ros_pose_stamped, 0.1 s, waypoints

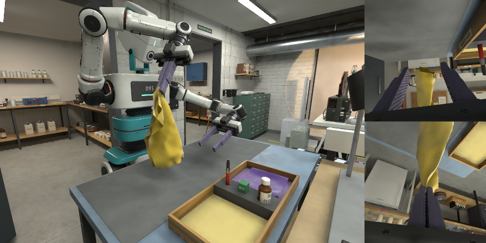R 447 -170 351, 19 -58 -79, 95 31 0, 2. L 480 47 115, -7 -89 -44, 100 -5 -6, 64. Base. Camera 892 -532 364, -68 70 -20, 72 70 -1
right_pose: {position: {x: 0.4472, y: -0.1702, z: 0.3510}, orientation: {x: 0.555, y: 0.766, z: -0.192, w: 0.261}}
right_gripper: {position: 0.0023}
left_pose: {position: {x: 0.4805, y: 0.0469, z: 0.1153}, orientation: {x: 0.603, y: 0.599, z: -0.400, w: 0.344}}
left_gripper: {position: 0.0635}
base: {forward: 0.0000, left: 0.0000, turn_left: 0.000}

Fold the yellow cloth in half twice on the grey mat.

right_pose: {position: {x: 0.4475, y: -0.1699, z: 0.3504}, orientation: {x: 0.557, y: 0.766, z: -0.190, w: 0.256}}
right_gripper: {position: 0.0036}
left_pose: {position: {x: 0.4857, y: 0.0243, z: 0.1173}, orientation: {x: 0.549, y: 0.543, z: -0.457, w: 0.441}}
left_gripper: {position: 0.0630}
base: {forward: 0.0003, left: -0.0001, turn_left: 0.000}
